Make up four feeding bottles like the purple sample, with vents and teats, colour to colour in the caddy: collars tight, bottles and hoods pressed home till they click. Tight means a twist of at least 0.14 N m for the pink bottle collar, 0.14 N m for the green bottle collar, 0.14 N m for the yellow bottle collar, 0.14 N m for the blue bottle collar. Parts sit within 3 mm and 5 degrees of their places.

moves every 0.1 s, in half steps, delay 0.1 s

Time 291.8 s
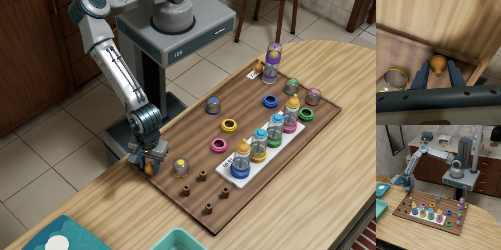C549 R474810473500600500405500532036e432708537

R500500500
R500500500500500500481
hold
hold
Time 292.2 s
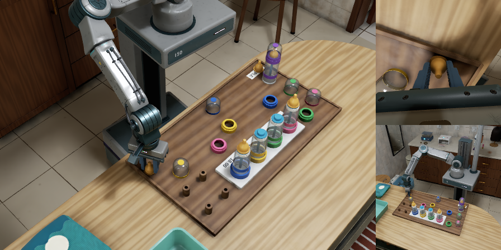C549 R474810473500600500405500532027e432708537

hold
hold
hold
R500500500500500500494
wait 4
R506474501
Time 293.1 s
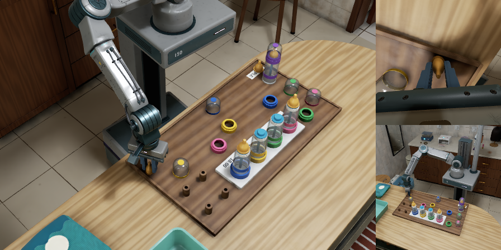C549 R474810473500600500405500532022e432708537

R516446503
R537428506
R561426508
R579432511
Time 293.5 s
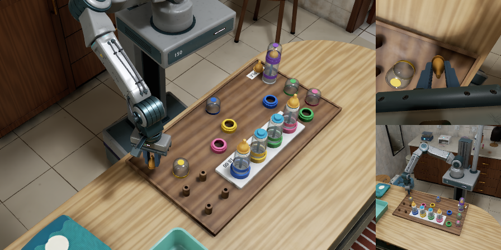C549 R480798474500600500405500532022e435699538

R587438513
R591446513
R593452514
R597456514
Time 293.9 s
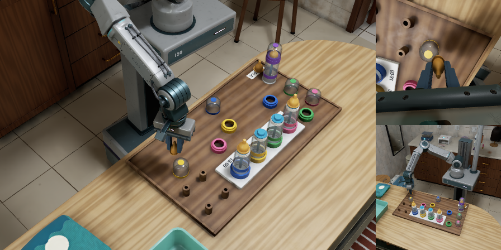C549 R499786477500600500405500532022e445691535

R597460514
R599464515e554488479
R601466515e556492479
R601470515
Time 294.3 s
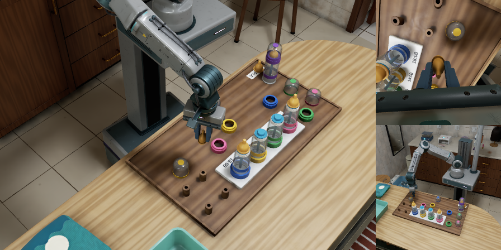C549 R520777480500600500405500532022e457688531

R603474515
R603480514
R601486515
R595496514
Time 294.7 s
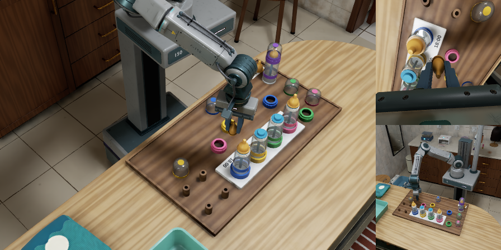C549 R542772483500600500405500532022e472687527

R583506512
R558516508
R532522505
R512516502
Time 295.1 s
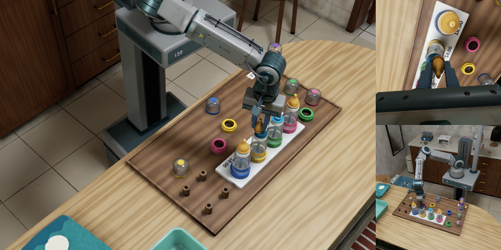C549 R557774486500600500405500532022e482690524

hold
hold
hold
R498506500
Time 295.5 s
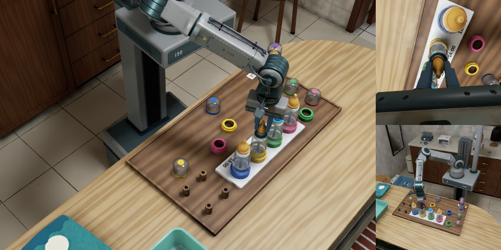C549 R558775486500600500405500532022e483690523

R500510500500500500510
R500508500500500500506
hold
hold
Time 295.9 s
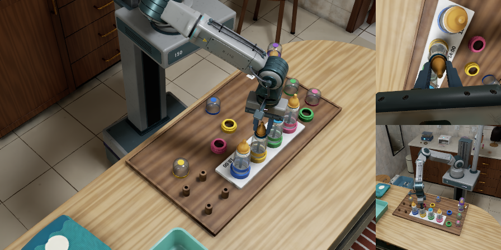C549 R558777486500600500405500532028e483691523

hold
R500502500
R500504500
R500506500
R500508500500500500514
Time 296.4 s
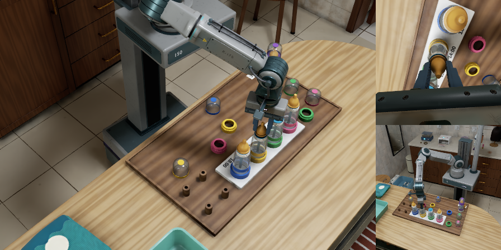C549 R558777486500600500405500532028e483691523

R500508500
hold
hold
hold
hold
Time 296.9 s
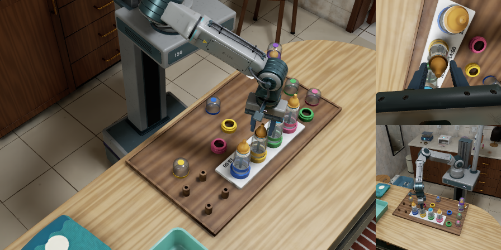C549 R558778486500600500405500532042e483692523

R500472500
R500442502500496500500
R501426506500476500500
R502426513500454500500
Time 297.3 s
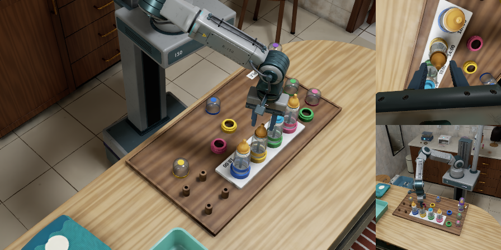C549 R558768486500600500403500525042e482687525

R504436525500438500500
R503448541500430500500
R506458558500428500500
R509466568500428500500e481492507
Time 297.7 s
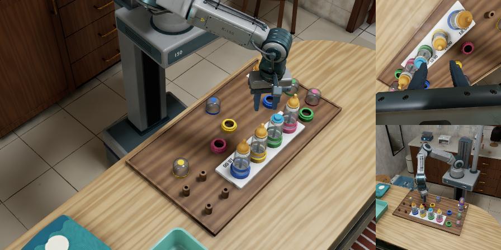C549 R559756495500600500403500475042e478683528

R511474581502428500500
R509482591502428500500
R511488601500428500500
R512496608500428500500
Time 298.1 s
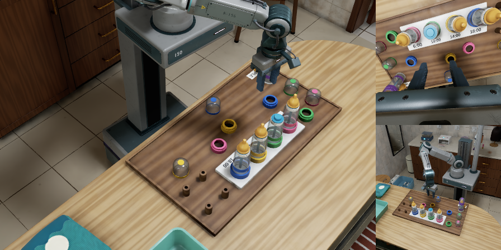C549 R561752514500600500430500428042e475681530

R514502610502430500500e503504496
R514506610502432500505e510510491
R514510610502432500500e518510491
R514512610500432500500e528510491
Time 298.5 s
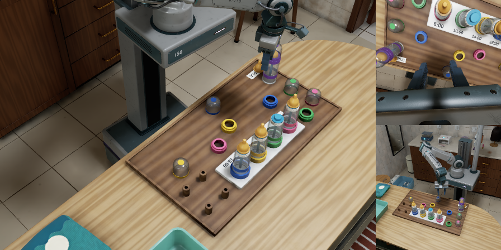C549 R563753538500600500476500403042e476682529

R514516610500434500500e537512488
R512518610502434500500e545516487
R512522610502432500500e555518487
R512524606502430500500e565518489
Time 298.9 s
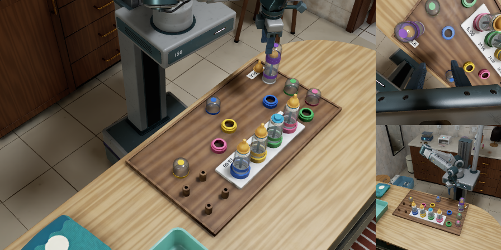C549 R566757562500600499526499404047e486684526

R511526601502428500500e571522490
R511526593500428500500e574524492
R510526583500428500500e574526494
R508526572502428500500e569528498
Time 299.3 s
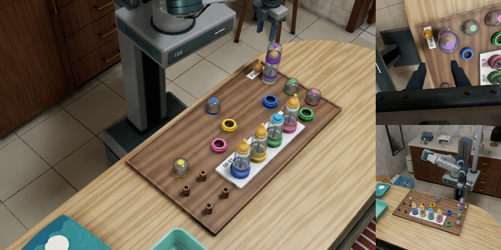C549 R568763582500600499573500431047e503689525

R506524558502428500500
R504524545500430498500e545502510
R501534529500438498500e531502507
R500548514500450500500e526516500
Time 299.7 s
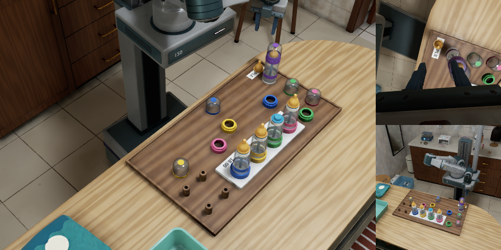C549 R569769592500600499597500477047e513692526

R501574504502472500500e528510505
R500596500500490500500e532516503
R498600500
R498590498
